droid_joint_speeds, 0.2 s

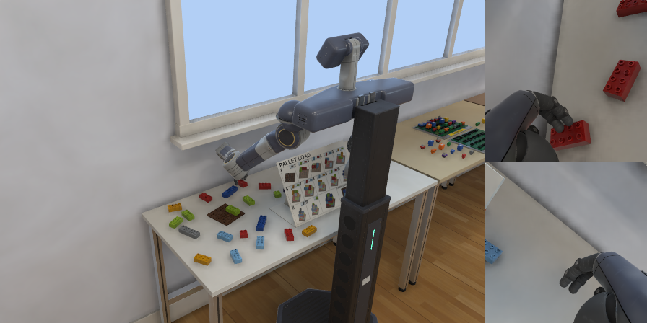R joints 29 7 40 112 30 -101 -59, 303 -440 944, 0 0 -100, 100 0 0, 52, tips 14 14 124, 24 81 125, 6 80 125, -10 40 66, -21 39 59. L joints 23 52 -72 43 85 -52 -62, 589 94 827, -1 0 -100, -41 91 1, 52, tips 15 -13 124, 24 -80 125, 7 -80 125, -10 -40 66, -22 -39 60. Torso joints 675. Base. Camera -989 1196 1917, 73 -52 -46, -58 -81 -1

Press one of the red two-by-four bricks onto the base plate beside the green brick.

[0.00, -0.01, 0.00, 0.01, 0.01, 0.00, 0.00, 0.46, 0.000, 0.000, 0.000, 0.000, 0.000, 0.000, 0.000, 0.000, 0.000, 0.000, 0.000, 0.000, 0.000, 0.000, 0.000, -0.55, 0.15, 0.14, -0.64, 0.25, 0.21, -0.13, 0.45, 0.000, 0.000, 0.000, 0.000, 0.000, 0.000, 0.000, 0.000, 0.000, 0.000, 0.000, 0.000, 0.000, 0.000, 0.000, 0.001, 0.000, 0.000, 0.00]
